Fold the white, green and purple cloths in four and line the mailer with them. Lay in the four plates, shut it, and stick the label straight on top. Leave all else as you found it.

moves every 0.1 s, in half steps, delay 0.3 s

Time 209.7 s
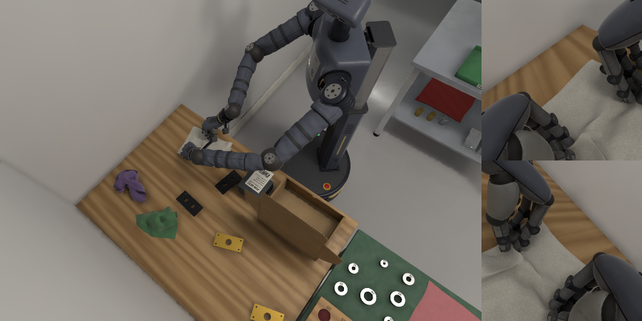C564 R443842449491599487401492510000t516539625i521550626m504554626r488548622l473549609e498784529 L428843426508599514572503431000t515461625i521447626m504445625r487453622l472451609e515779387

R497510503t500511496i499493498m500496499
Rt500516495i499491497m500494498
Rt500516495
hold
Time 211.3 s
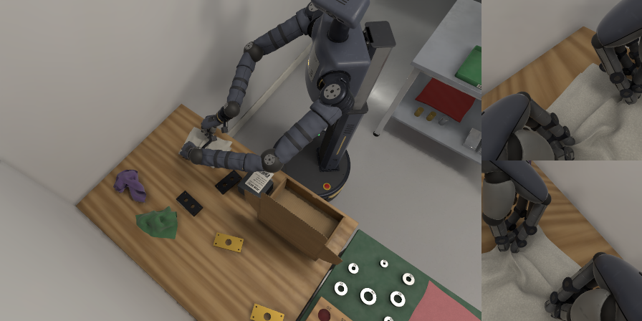C564 R443838450491599487401493510000t515547624i525545624m504553626r488547622l473549609e497782531 L428838426509599513573503431000t514459625i521446626m504448625r488453621l472451609e515777385

R502478501 L497476500
R502486501 L497486500
L500494500
R500498500
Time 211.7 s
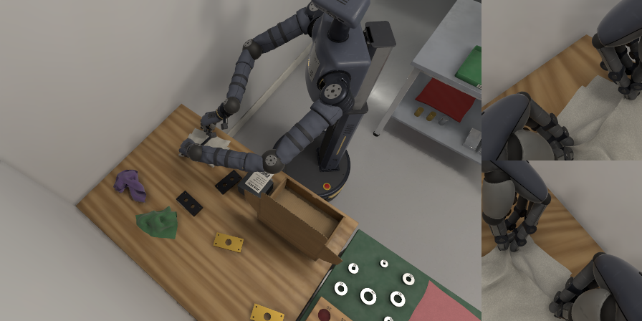C564 R443832450491599487401492510000t512548624i521547625m502554626r488547622l473549609e496780532 L428832426509599513573503431000t514459624i520446626m504448625r488453621l472451609e515775383

Rm502490496
hold
hold
Rt505521491
R500502500 L500502500
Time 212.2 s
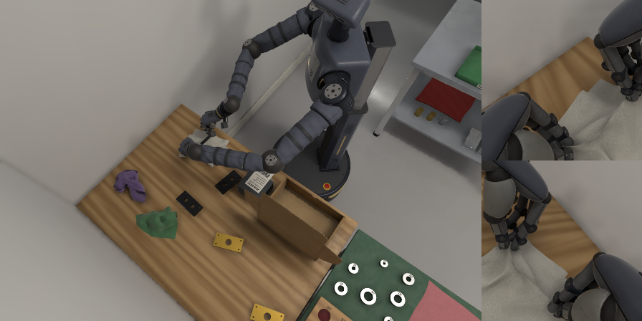C564 R443831450491599487401493510000t512548624i522547625m503554627r488547622l473549609e496780532 L428831426509599513573503431000t514459624i520446626m504448625r488453621l472451609e515775383

R500506500 L500506500
R502510501 L500510500
R502518501 L502516501
R500526500e503506497 L502522501
R500530497e504506493 L500526500
R500528497 L498528499
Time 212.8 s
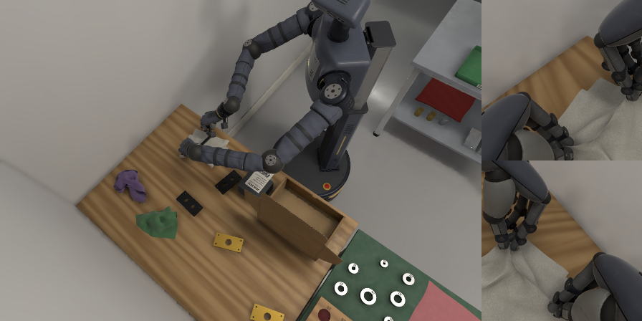C564 R443833450491599487401492510000t512548624i522547625m503554627r488547622l473549609e496781531 L428833425509599513573503431000t514459624i520446626m504448625r488453621l472451609e515776383

R500528500 L498528499
R500524503 L501526498
R499518502 L501518498
R500510500 L500510500
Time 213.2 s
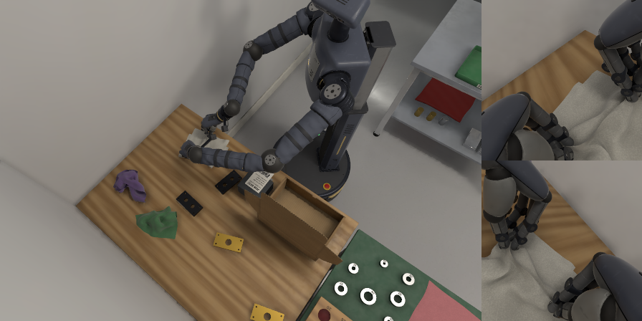C564 R443839450491599487401493510000t512548624i522547625m503554627r488547622l473549609e497783530 L428839425509599513572503431000t514459624i520446626m504448625r488453621l472451609e515778385

hold
hold
hold
R500502500
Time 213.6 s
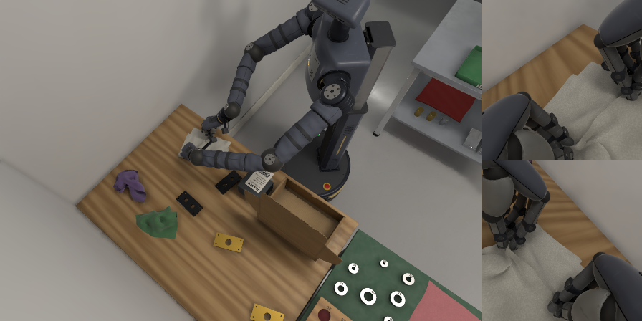C564 R443842450491599487401492510000t512548624i522547625m503554627r488547622l473549609e498784530 L428842425509599513573503431000t514459624i520446626m504448625r488453621l472451609e515779386

hold
hold
R500504500
hold
hold
L500502500
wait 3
Rt504512495i499496498m501497497r499506501l497506502
Rt503485502i502518503m501514500r499519503l495521504
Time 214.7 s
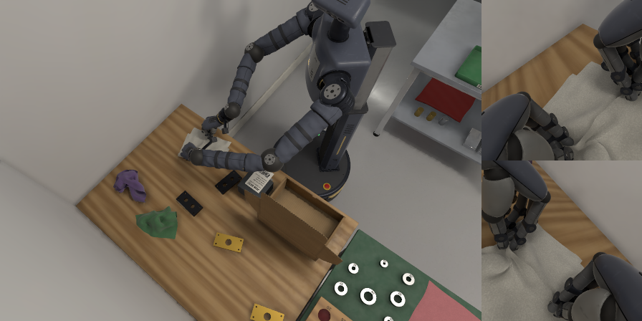C564 R443842450491599487401492510000t512548624i522547625m503554627r488547622l473549609e498784530 L428842425509599513573503431000t514459624i520446626m504448625r488453621l472451609e515780386

Rt502463503i502538503m501533500r497540501l499538500
Rt502457502i500542501m501528500r499536499
Rt501461498i498527498m501522498r502523497l503519496
R502504501t501471495i498511497m500512498r502510498l503510497
Rt500479495m500506499
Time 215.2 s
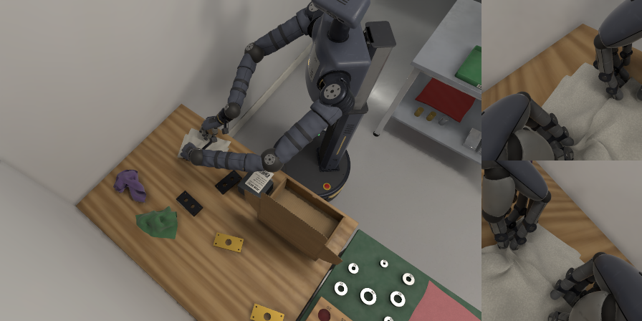C564 R443842450491599487401492510045t515522627i523581628m504582627r485583624l470583611e498784530 L428842425509599513573503431000t514459624i520446626m504448625r488453621l472451609e515779386

hold
Rt499495498
R500502500t499507502
Rt499510503
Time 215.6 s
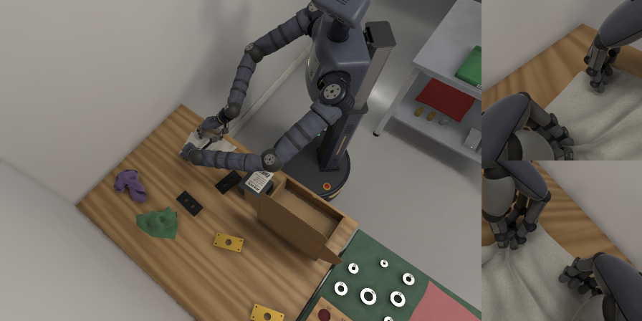C564 R443843450491599487401493510086t516491622i521592625m504592625r487593622l473593608e498784530 L428842425509599513573503431000t514459624i520446626m504448625r488453621l472451609e515780386

R500504500t500509503
Rt500509502
Rt500509501
R497504503t501509501
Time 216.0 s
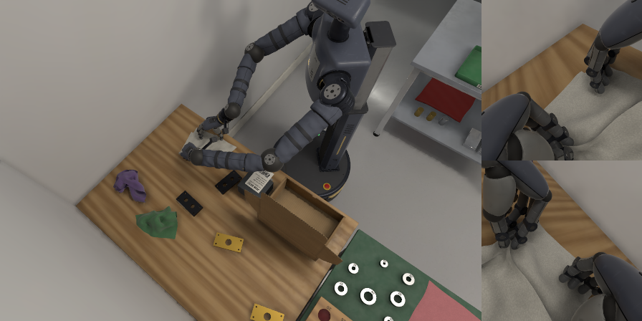C564 R443843450491599487401493510081t515496623i521592625m504592625r487593622l473593608e498784530 L428842425509599513573503431000t514458624i520446626m504448625r488453621l472451609e515779386

Rt501509501
hold
hold
Rt500506500
Rt499505500
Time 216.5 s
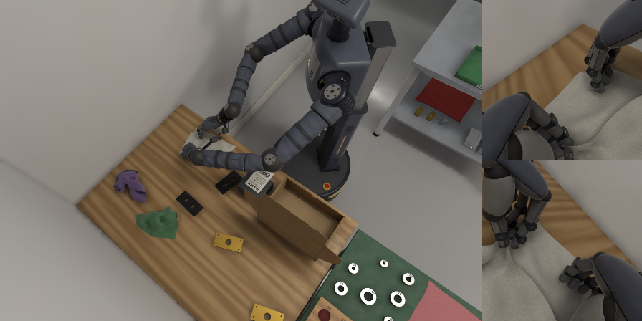C564 R443842450492599487401493510075t516502624i521592625m504592625r487593622l473593608e498784530 L428842425509599513573503431000t514458624i520446626m504448625r488453621l472451609e515780386

R497502500t499506500i500494500m500495500r500495500l500495502
R499498502 L499500502502502501500
R499488502i500495500m500495500r500495500 L499500502503504500500
R499478502t500504500i500497500m500499500r500494500l500495500 L500500503504506501500
R498474496497502500500t501512499i499494500m500497500r500494500l500495500 L499498504506508502500
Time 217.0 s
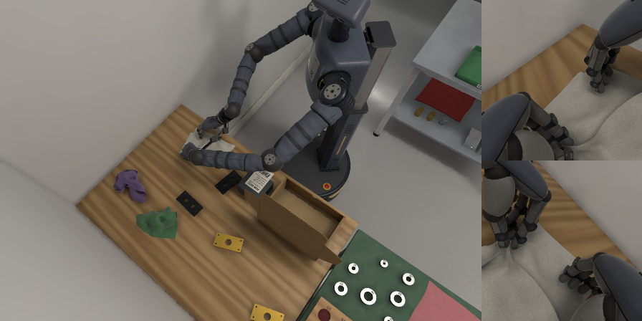C564 R443842450492599487401493510068t515506624i521589625m504589625r487590622l473591609e498784530 L428842425509599513572503431000t514459624i520446626m504448625r488454621l472451609e515780386

R496482492494506500500t500499500i500499500m500499500r501500500l500501499 L500500503506510502500
R493490486492512501500i500501500m500499500r500502500 L500500503506508502500
R489494483490516499500l500502500 L499500502504506501500
R490502484490514499500r500501500l500501500 L500500500503506500500
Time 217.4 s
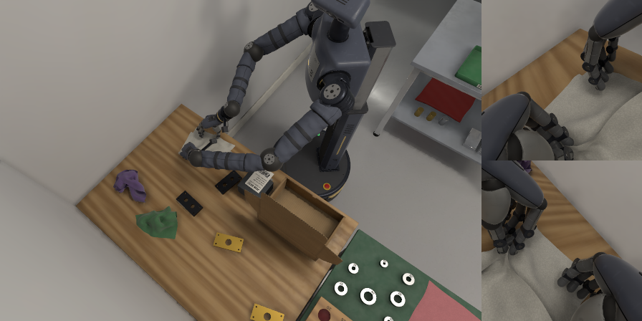C564 R443838449491599486401493511054t515515624i521583625m504586625r487583622l473584609e498783530 L427842426509598516569506428000t514459624i520446626m504448625r488454621l472451609e514780388

R495514490
R498520499497502500500
R500516500
R500510500
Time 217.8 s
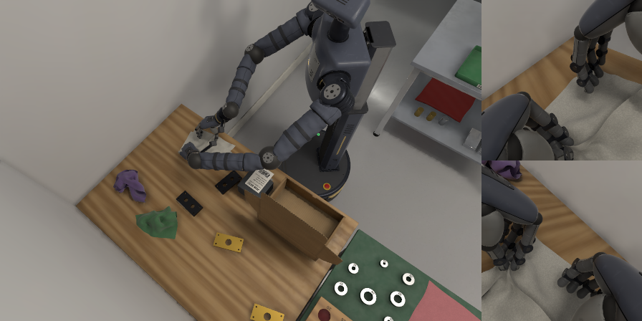C564 R441838446490597480402494521062t515508624i521585625m504585625r487586622l473587609e499784526 L427842426509598519565509425000t514459624i520446626m504448625r488454621l472451609e513781390

R502506501
R502502501
hold
hold
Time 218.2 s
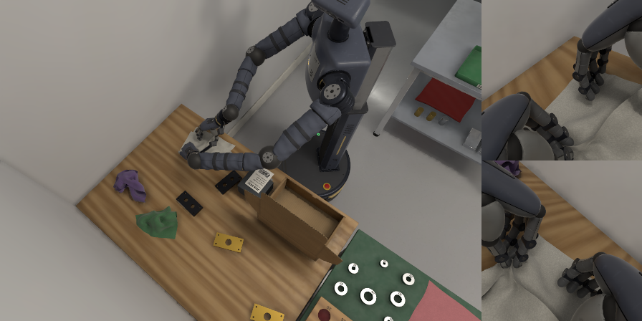C564 R441841446490597479402494521062t515508624i521585625m504585625r488586622l473588609e500785525 L427842426509598519565509425000t514459624i520446626m504448625r488454621l472451609e513781390

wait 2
R500502500
R500506500
R500510500
R500510500
R500508500
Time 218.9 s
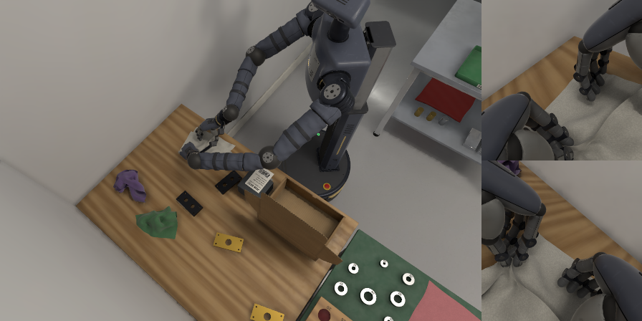C564 R441841446490597480402494521062t515508624i521585625m504585625r488586622l473588609e500785525 L427842426509598519565509425000t514459624i520446626m504448625r488454621l472451609e513781390

R500510500
hold
hold
hold
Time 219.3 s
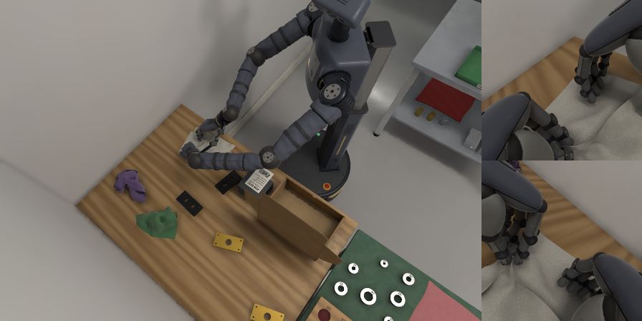C564 R441842446490597479402494521062t515508624i521585625m504585625r488586622l473588609e500786525 L428842426509598519565509425000t514459624i520446626m504448625r488454621l472451609e513781390

hold
Rt501500500
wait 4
R500510500t500506500i500494500m500495500r500495500l500495500
hold
Ri500495500m500495500r500495500l500495500
R499510502i500495500m500495500r500495500l500495500
